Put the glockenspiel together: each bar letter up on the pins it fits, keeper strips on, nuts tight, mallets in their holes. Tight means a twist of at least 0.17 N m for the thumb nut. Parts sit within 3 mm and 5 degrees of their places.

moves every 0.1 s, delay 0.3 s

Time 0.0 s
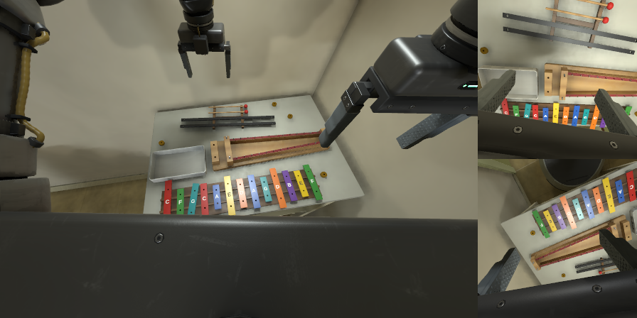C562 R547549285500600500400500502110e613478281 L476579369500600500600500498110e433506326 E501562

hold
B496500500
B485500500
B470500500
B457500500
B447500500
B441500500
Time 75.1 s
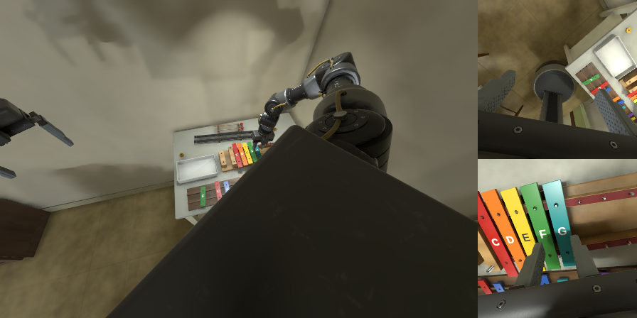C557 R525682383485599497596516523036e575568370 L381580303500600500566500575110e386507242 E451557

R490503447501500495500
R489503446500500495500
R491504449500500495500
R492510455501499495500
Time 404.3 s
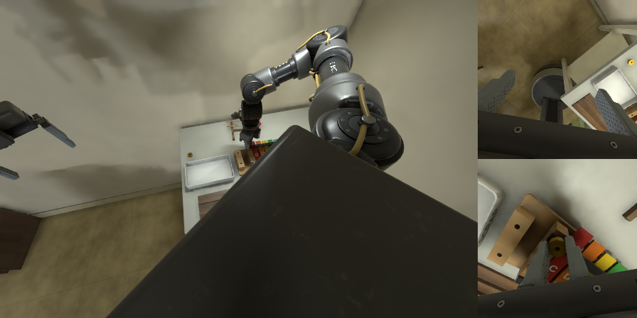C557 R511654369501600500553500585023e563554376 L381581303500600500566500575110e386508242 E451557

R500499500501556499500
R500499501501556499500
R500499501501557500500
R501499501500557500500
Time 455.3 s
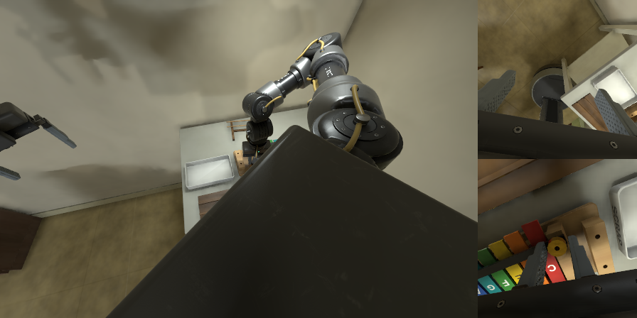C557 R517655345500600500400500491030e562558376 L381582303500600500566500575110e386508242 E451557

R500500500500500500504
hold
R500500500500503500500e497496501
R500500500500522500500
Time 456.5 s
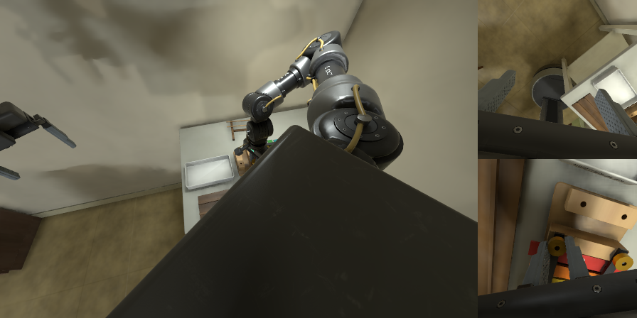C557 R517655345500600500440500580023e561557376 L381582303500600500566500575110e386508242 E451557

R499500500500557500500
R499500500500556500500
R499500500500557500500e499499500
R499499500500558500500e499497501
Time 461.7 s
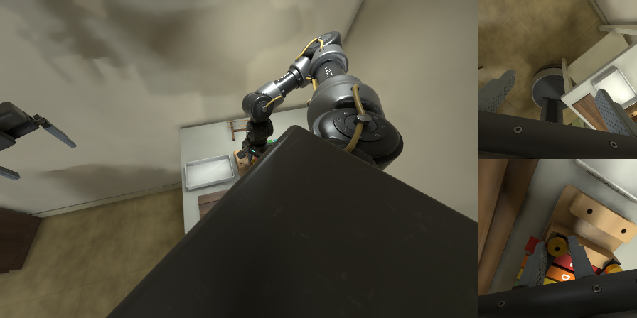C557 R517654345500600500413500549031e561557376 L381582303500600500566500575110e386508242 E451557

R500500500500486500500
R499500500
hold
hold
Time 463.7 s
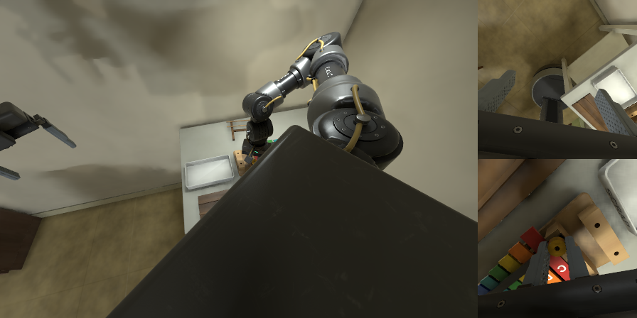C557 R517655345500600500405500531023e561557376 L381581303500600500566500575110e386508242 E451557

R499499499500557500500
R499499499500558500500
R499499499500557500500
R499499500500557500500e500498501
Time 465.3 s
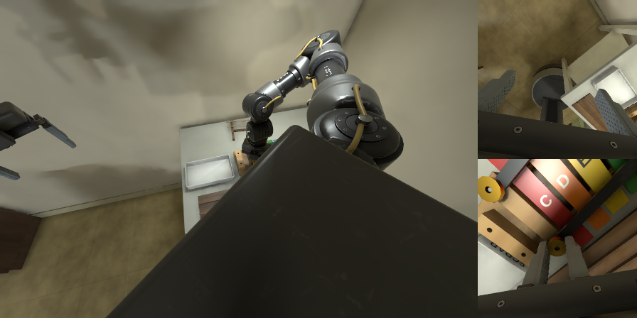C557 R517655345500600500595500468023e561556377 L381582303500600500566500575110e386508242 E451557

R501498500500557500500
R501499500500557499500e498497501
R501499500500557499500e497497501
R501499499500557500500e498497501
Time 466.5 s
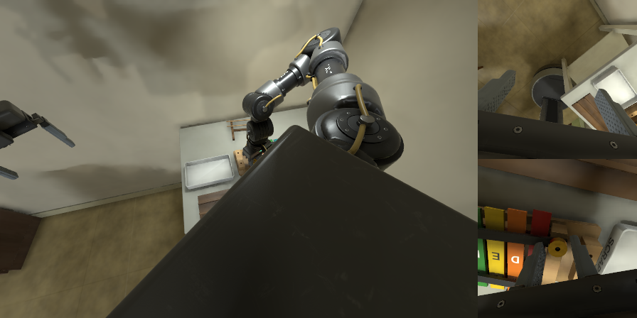C557 R517654345500600500421500438038e560555377 L381581303500600500566500575110e386507242 E451557

R500500500500444500500e498499499
R500500499500443500500e497498500
R499500500500443500500e497499500
R500500500500443500500e499501499
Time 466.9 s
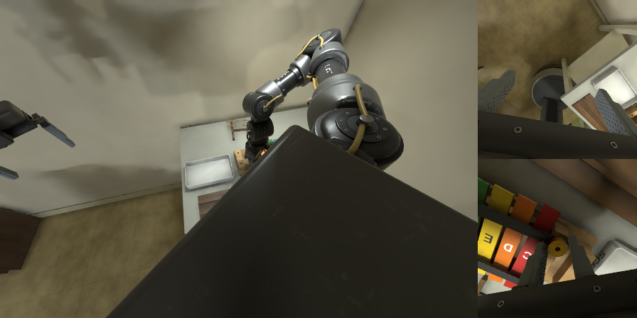C557 R517654345500600500453500412031e561556376 L381581303500600500566500575110e386507242 E451557

R500499501500443500500e499500499
R500499500500443500500e499500499
R500499499500443500500
R500500499500442500500
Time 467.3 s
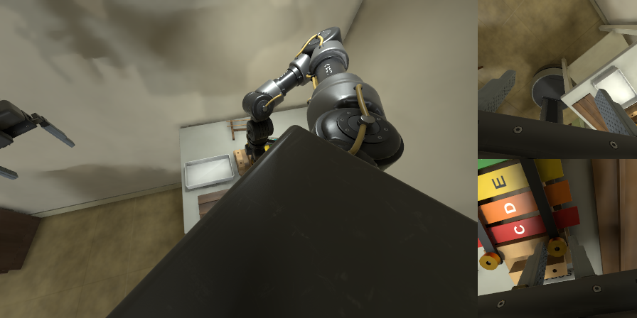C557 R517654345500600500522500402031e561555377 L381581303500600500566500575110e386507242 E451557

R500501500500443500500
R500500500500444500500e499499500
R500500500500443500500e499498501
R500500500500442500500e499500500
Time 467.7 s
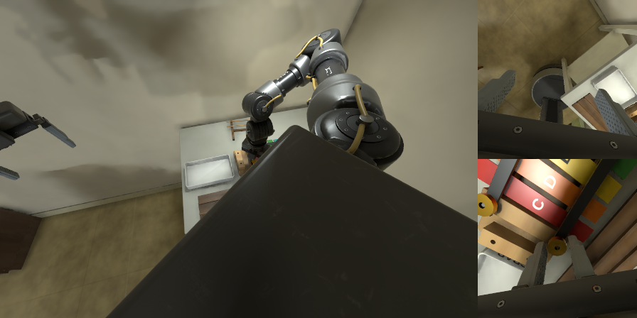C557 R517654345500600500591500458031e561556377 L381581303500600500566500575110e386508242 E451557

R500500500500442500500e501501500
R500499500500443501500e501500499
R500500500500443501500e501500499
R500500500500443500500
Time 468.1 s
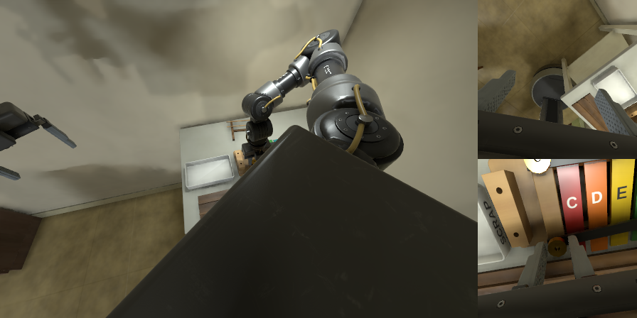C557 R517655345501600500593500537031e560557377 L381582303500600500566500575110e386508242 E451557

R500499500500443500500
R500500500500443500500
R500500500500443500500
R500500499500443500500e499499500
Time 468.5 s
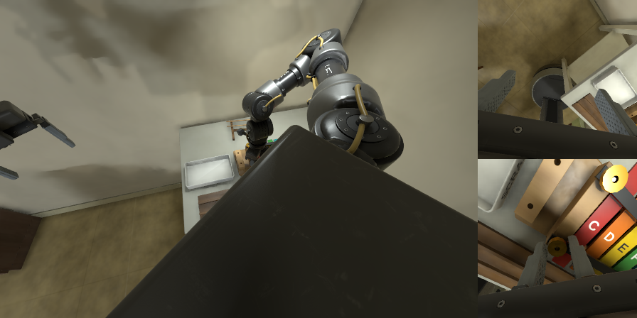C557 R517654345500600500537500593031e561556377 L381581303500600500566500575110e386508242 E451557

R500500500500442500500e499498500
R500500500500443500500e499499500
R500500500500443500500
R500499500500443500500
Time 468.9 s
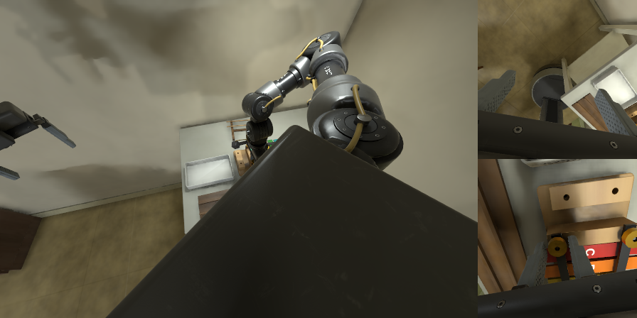C557 R517655345500600500457500590031e561557376 L381581303500600500566500575110e386508242 E451557

R500499500500443500500
R500500500500455500500e499499500
R500501500500477500500
hold
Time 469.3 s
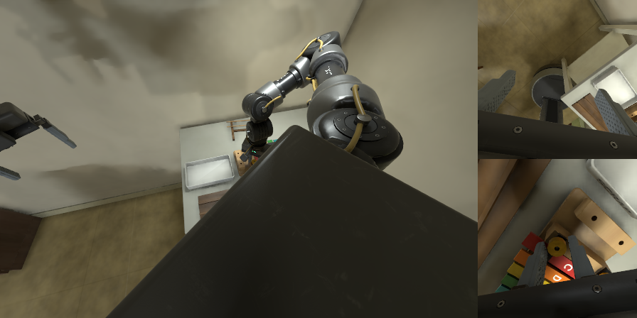C557 R517655345500600500405500531031e561557376 L381582303500600500566500575110e386508242 E451557

hold
R500500500500500500500
hold
hold
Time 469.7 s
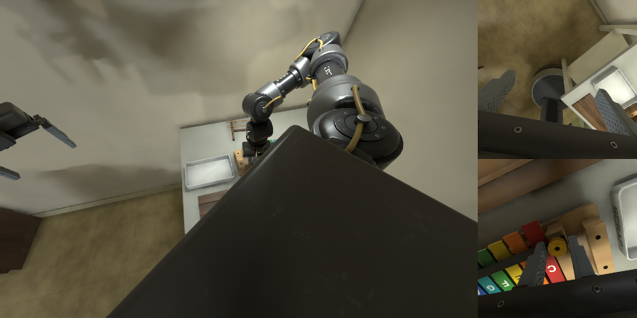C557 R517655345500600500400500490031e561557376 L381582303500600500566500575110e386508242 E451557

R500500499500500500495
hold
R500500500500500500495
R500499500500500500495
hold
R500500500500500500495
R500500500
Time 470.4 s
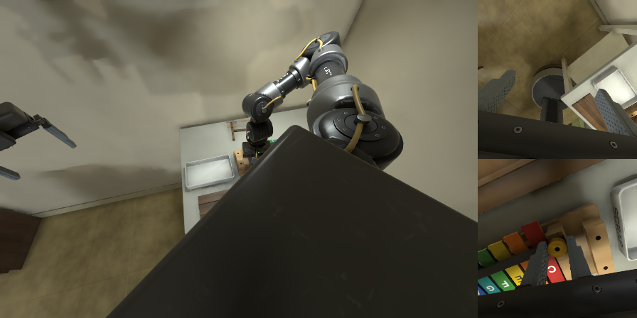C557 R517655345500600500400500490026e561557376 L381582303500600500566500575110e386508242 E451557

R500500500500500500495
R500500500500504500495
R500500500500523500504
R500500500500544500500
R499500500500555500500
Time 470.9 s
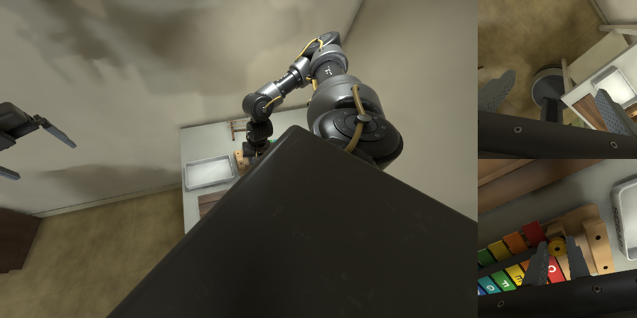C557 R517655345500600500400500490024e561557376 L381582303500600500566500575110e386508242 E451557

R499500500500556500500e498498501
R499499500500557500504e498497501
R500500500500557500500e499498500
R500500500500558500500e500499500
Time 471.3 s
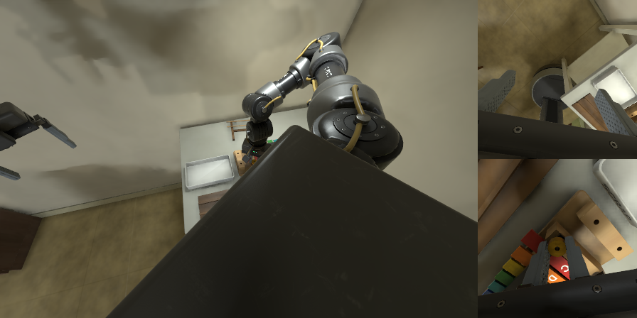C557 R517655345500600500408500540023e561558376 L381582303500600500566500575110e386508242 E451557

R500500500500557500500e499499500
R500500500500557500500
R500500500500558500500
R500500500500557500500
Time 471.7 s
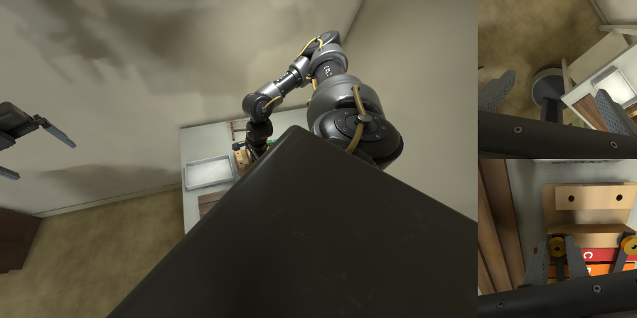C557 R517655345500600500466500594023e561557377 L381581303500600500566500575110e386508242 E451557

R500500500501557500500
R500500500501558500500e498498501
R500500500500557500500e497497500
R500500500500557500500e498498500
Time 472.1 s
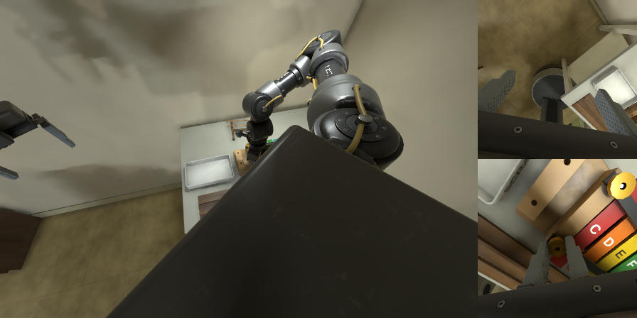C557 R517654345500600500545500589023e561557376 L381581303500600500566500575110e386508242 E451557

R500500500500557500500e499500500
R500500500500557500500e499500500
R500499500500556500500e499500500
R500499500500557500500e499499500
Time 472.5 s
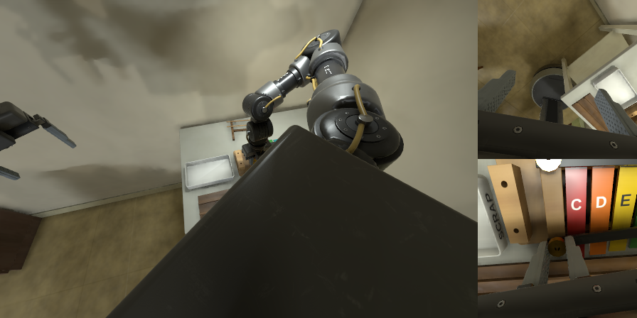C557 R517655345500600500596500528023e561556377 L381582303500600500566500575110e386508242 E451557

R500499500500557500500e500499500
R500499500500557500500e500499500
R500499500500557500500e500499500
R500499500500557500500e500499500
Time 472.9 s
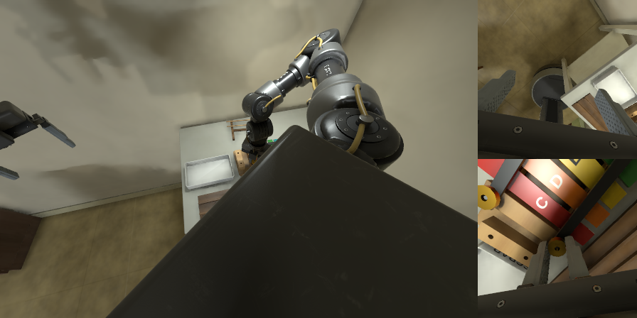C557 R517654345500600500586500449023e560556377 L381581303500600500566500575110e386508242 E451557

R500499500500557500500e500499500
R500499500500557500500e500499500
R501499500500557500500e500499500
R501499500500558500500e500499500
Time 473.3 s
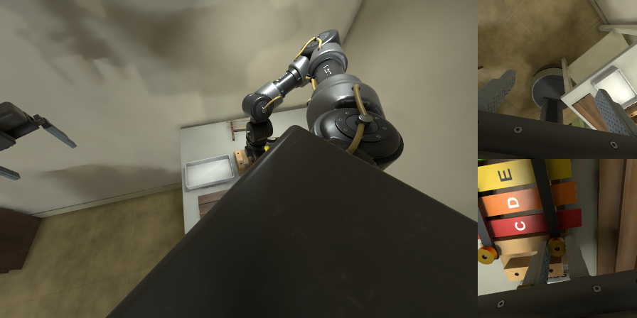C557 R517655345500600500532500405023e560556377 L381582303500600500566500575110e386508242 E451557

R501499499500554500515
R500499499500535500508
hold
hold
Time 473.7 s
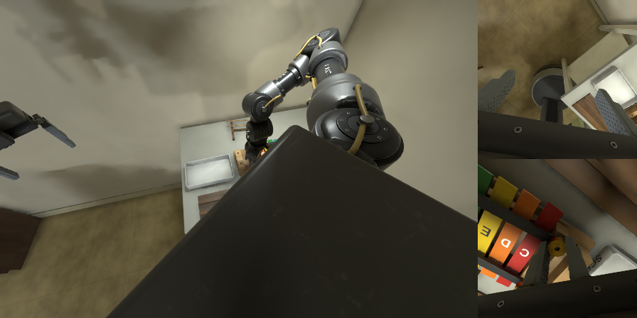C557 R517654345500600500444500417023e560555377 L381581303500600500566500575110e386508242 E451557

R500499500500496500500
R500500500500477500500
R500500500500457500500
R500500500500446500500e500499500
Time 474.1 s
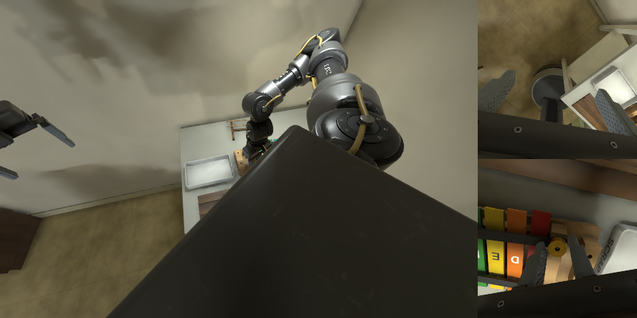C557 R517654345500600500422500438031e560555377 L381581303500600500566500575110e386507242 E451557

R500500500500443500500e500499500
R500500500500442500500e500499500
R500500500500443500500
R500499500500443500500
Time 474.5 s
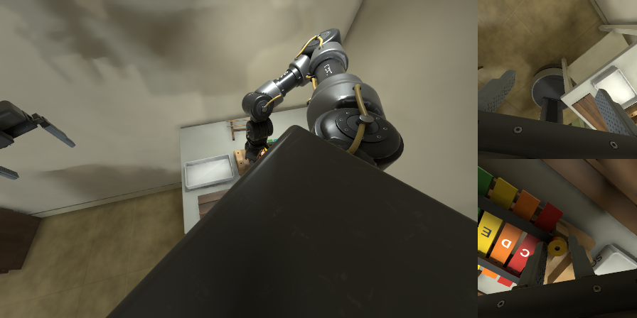C557 R517654345500600500461500408031e560556377 L381581303500600500566500575110e386508242 E451557

R501500500500443500500
R500500500500443500500e499500500
R500500500500443500500e498498501
R499499500500443500500e499499501
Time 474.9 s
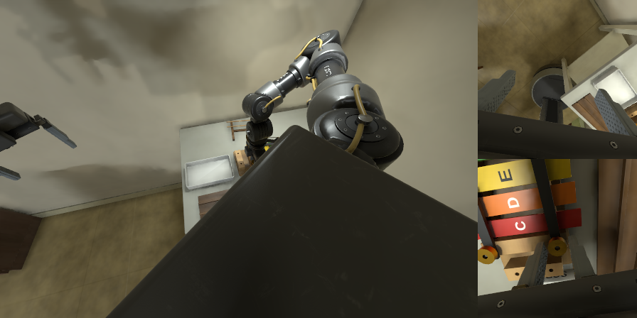C557 R517655345500600500541500409031e561557377 L381582303500600500566500575110e386508242 E451557

R500499500500443500500e501500500
R501500499500443500500e501500500
R500501500500443500500
R499500500500444500500
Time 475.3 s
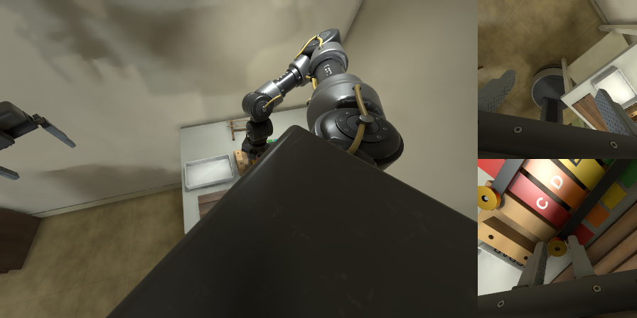C557 R517654346500600500595500468031e561556377 L381581303500600500566500575110e386508242 E451557

R499499500500443500500
R500500499500442500500e501499501
R500500499500443500500e500498501
R500500500500442500500e501499501
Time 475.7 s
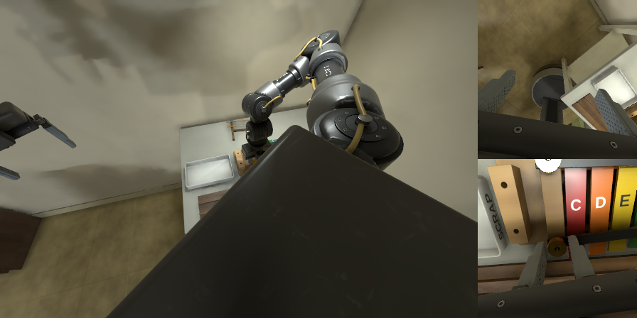C557 R517655345500600500589500546031e560557377 L381581303500600500566500575110e386508242 E451557

R501500500500443500500e502500500
R501500500500443500500e502500500
R500500500500444500500e501500500
R500500500500444500500e502501500
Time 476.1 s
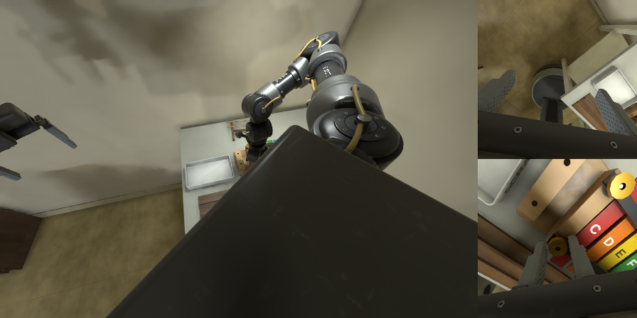C557 R517655345500600500526500596031e560557377 L381582303500600500566500575110e386508242 E451557

R500500500500442500500e501500500
R500500500500442500500
R500500499500443500500
R500500499500444500500
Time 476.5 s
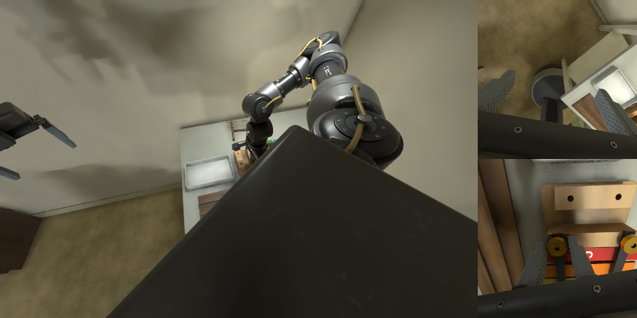C557 R517655345500600501449500586031e561557376 L381582303500600500566500575110e386508242 E451557

R500500500500447499500
R499500501500465499500e498498502
hold
R500500500500498500500
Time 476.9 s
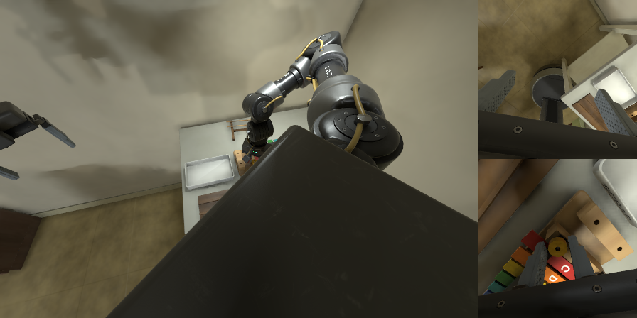C557 R517655345500600500402500521031e562557376 L381581303500600500566500575110e386508242 E451557

hold
hold
R500499500
R500499500500500500491
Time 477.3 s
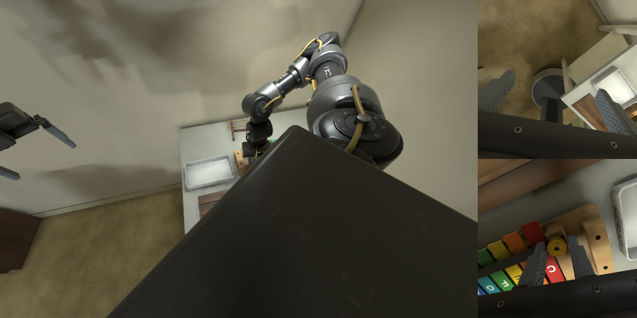C557 R517655345500600500400500490031e561557376 L381582303500600500566500575110e386508242 E451557

hold
hold
R500500500500500500491
hold
hold
